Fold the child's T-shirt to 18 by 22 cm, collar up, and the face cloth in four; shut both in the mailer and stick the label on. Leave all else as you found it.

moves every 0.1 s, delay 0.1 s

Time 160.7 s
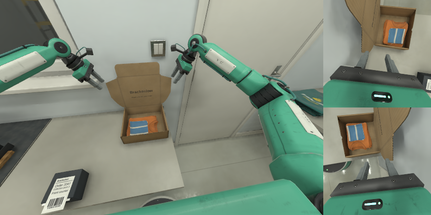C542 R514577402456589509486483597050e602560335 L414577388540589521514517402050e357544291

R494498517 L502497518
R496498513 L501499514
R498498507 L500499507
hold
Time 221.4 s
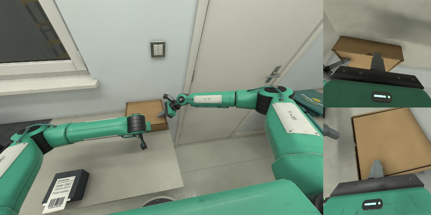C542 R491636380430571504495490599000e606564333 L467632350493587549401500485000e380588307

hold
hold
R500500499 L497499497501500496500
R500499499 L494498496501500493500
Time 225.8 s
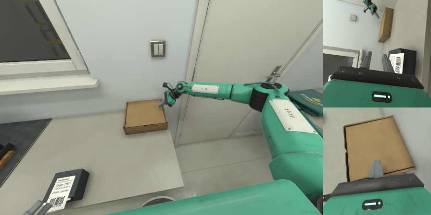C542 R492625395430572503495491599000e601561336 L396620265537504593498600496033e340532204

L493517478502490499500
L494517482502491500500
L496517487502492500500
L497517492501492500500
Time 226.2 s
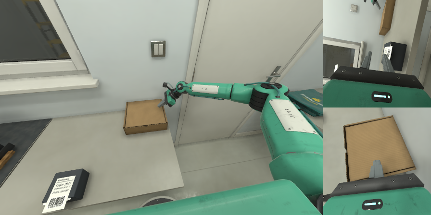C542 R492625395430572503495491599000e601561336 L393627257525501597500600499033e337544208

L499518495501493500500
L499518496501495500500
L500518497500496500500
L500516498500497500500
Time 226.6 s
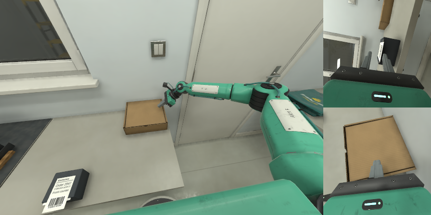C542 R492625395430572503495491599000e601561336 L391636255514499599500600501033e335558213

L501509499500498500500
L501502500
hold
hold
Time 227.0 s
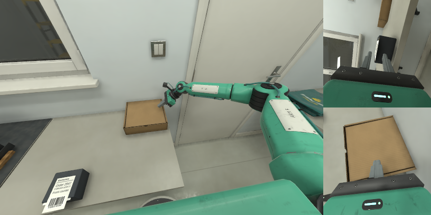C542 R492625395430572503495491599000e601561336 L391639255512499599500600501033e335564215

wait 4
L501499503
L501499507
L501498510
L501499512
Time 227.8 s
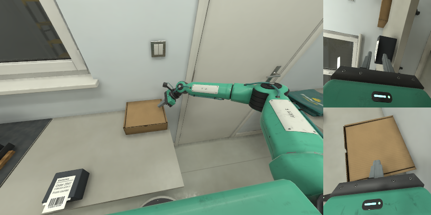C542 R492625395430572503495491599000e601561336 L391639256512499599500600501033e335563215

L501499513499500500500
L501499513499500500493
L501499512
L501499512500500500496
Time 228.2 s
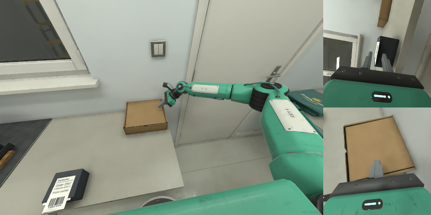C542 R492625395430572503495491599000e601561336 L391639262511500599500600500026e335562215

L501499511
L501499508
L501499504
hold
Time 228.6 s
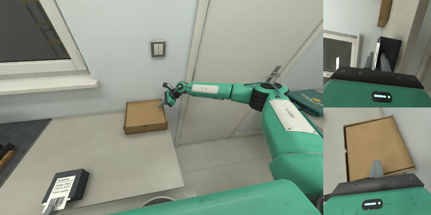C542 R492625395430572503495491599000e601561336 L392639267512500599500600500022e335562215

hold
hold
L500500501500500500493
L500500503
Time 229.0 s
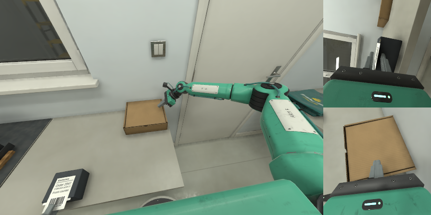C542 R492625395430572503495491599000e601561336 L392639267511500599500600500021e335562215

L501500502500500500494
hold
L501499499500500500497
hold
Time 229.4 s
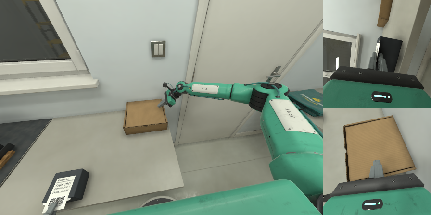C542 R492625395430572503495491599000e601561336 L391639268511500599500600500003e335562215

L501499499500500500497
hold
hold
L501498499500500500504
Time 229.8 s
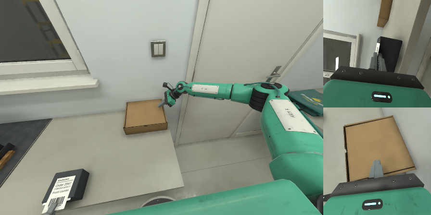C542 R492625395430572503495491599000e601561336 L391639268511500599500600499003e335562215

L501496498
L502493497
L501499499
hold
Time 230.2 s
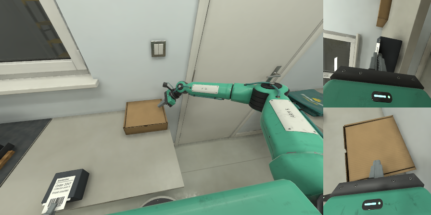C542 R492625395430572503495491599000e601561336 L392639268512502599500600498003e335560214

hold
hold
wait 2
L501498500
hold
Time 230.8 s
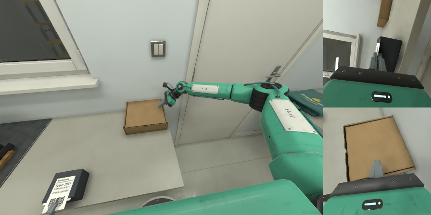C542 R492625395430572503495491599000e601561336 L392639268511501599500600499003e335562215

L501497500
L501496500
hold
hold
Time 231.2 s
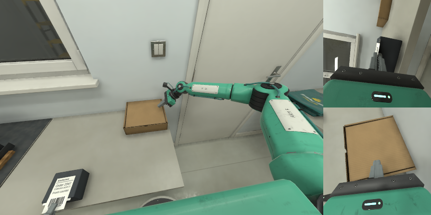C542 R492625395430572503495491599000e601561336 L392639268512502599500600498003e335561215

hold
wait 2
L501498499
L501499499502500501514
L501499499501500501508
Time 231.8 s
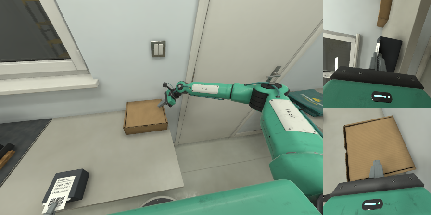C542 R492625395430572503495491599000e601561336 L392639268512501599500600499003e335561215

hold
hold
hold
L501500498
L501500497
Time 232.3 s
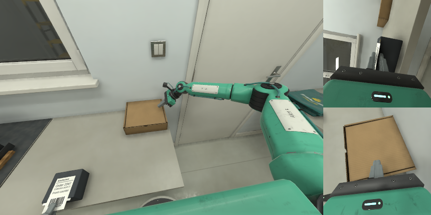C542 R492625395430572503495491599000e601561336 L392639268511501599500600499011e335561215

L501499496
L501499496
L501499497
hold
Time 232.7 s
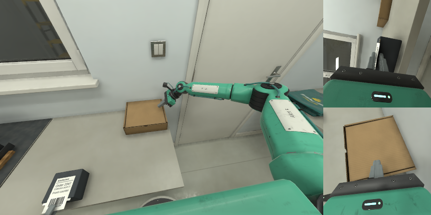C542 R492625395430572503495491599000e601561336 L392639267512501599500600499011e335561215

L501499499501500500496
hold
L501499499500500500497
hold
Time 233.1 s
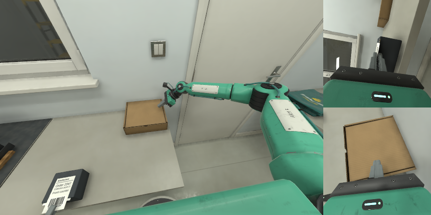C542 R492625395430572503495491599000e601561336 L392639267512500599500600500000e335562215

hold
hold
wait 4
L501499499
L501497499499500499500
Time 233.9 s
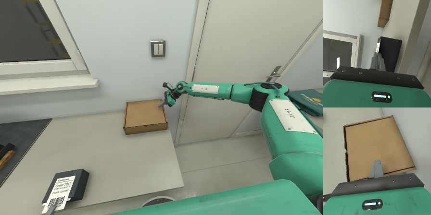C542 R492625395430572503495491599000e601561336 L392639267512500599499600500000e335562215

L501495499
L501494499
L501494499
L501494499500500499500
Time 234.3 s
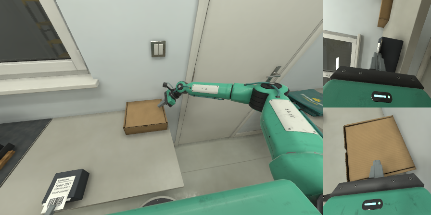C542 R492625395430572503495491599000e601561336 L392637267512501599500600499000e335560214

L501494498
L501494498
L501494498
L501494498
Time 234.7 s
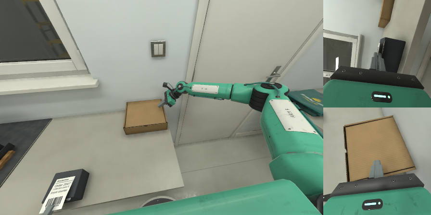C542 R492625395430572503495491599000e601561336 L392635267512501599501600499000e335557214

L502494498
L502494498
L501494497
L501494497
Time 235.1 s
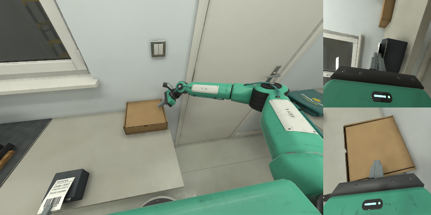C542 R492625395430572503495491599000e601561336 L392633266512501599501600499000e335555213

L501494497
L501494497
L501495497
hold
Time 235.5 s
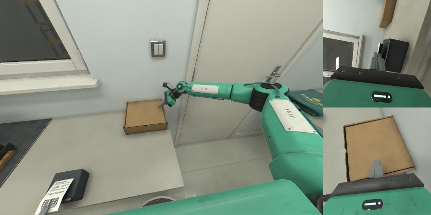C542 R492625395430572503495491599000e601561336 L392631265512501599501600499000e335553212

hold
hold
L501489501500501500500
L502479503501503500500
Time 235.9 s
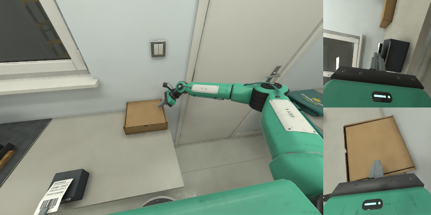C542 R492625395430572503495491599000e601561336 L392630265512501599501600499000e335553212

L503475505501504501500
L502476506500504501500
L502480508500504500500
L503486510501504500500
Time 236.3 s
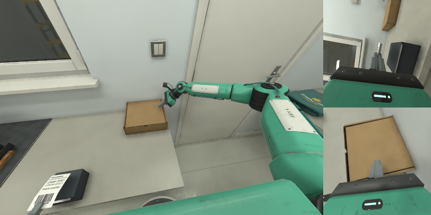C542 R492625395430572503495491599000e601561336 L392620268517501598500600499000e337541207

L504491515500504500500
L506493521500504500500
L508494526500504500500
L510495531500504500500
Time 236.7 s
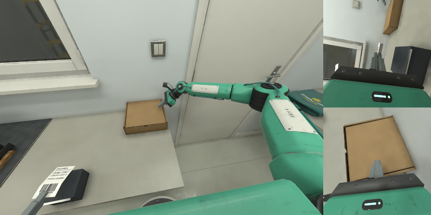C542 R492625395430572503495491599000e601561336 L394616276523500597500600500000e338536206

L512495535499505500500
L514496538499505501500
L516497539500505501500
L517497540500505500500
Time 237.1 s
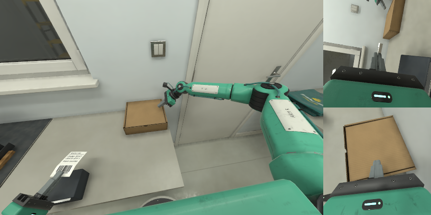C542 R492625395430572503495491599000e601561336 L400615292530501595500600499000e338540206

L517496538498504500500
L517497536
L519497534497499500500
L521497534496498500500
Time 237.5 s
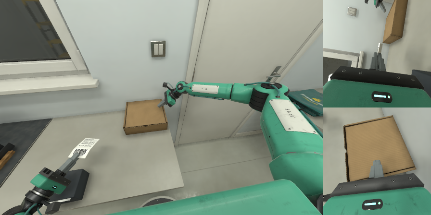C542 R492625395430572503495491599000e601561336 L407614308534503594500600497000e336549211

L523497533496498500500
L525498532496498501500
L527498532495497501500
L528497532495497500500e502534538
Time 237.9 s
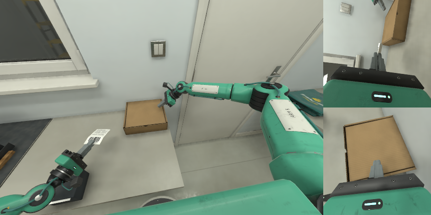C542 R492625395430572503495491599000e601561336 L417613323531509595500600491000e334563221

L528497531496498500500e506532543
L528498531496498501500
L528499531496497501500
L528499530496497500500
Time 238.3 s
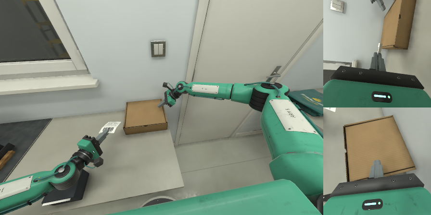C542 R492625395430572503495491599000e601561336 L429612337527515595500599485000e336577238

L527499530496497500500
L526500530496498500500
L525500529495498500500e519512546
L524501529495497500500e520509545
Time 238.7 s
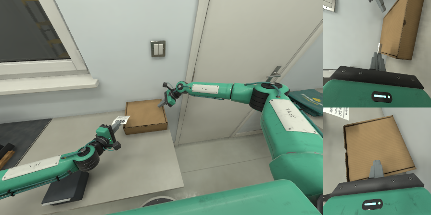C542 R492625394430572503495491599000e601561336 L440613351524521595501598479000e343587258

L523501528495497500500e522508542
L522502527496497500500e523508538
L522503526496497500500
L521503525496497499500
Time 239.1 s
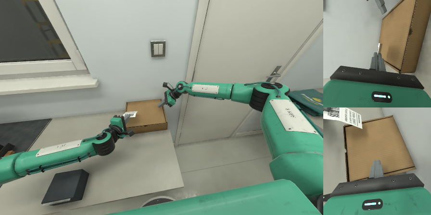C542 R492625394430572503495491599000e601561336 L449614362520527594502596473000e353591275

L520503524496498499500
L519503522496498500500
L518503521496498500500
L517503520497498500500
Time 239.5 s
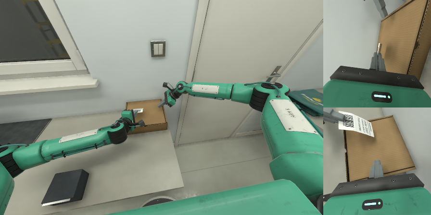C542 R492625394430572503495491599000e601561336 L459616374516533593504594466000e363593288

L516503518497498500500e519499521
L515503517497498500500
L513502515497498500500
L511502513
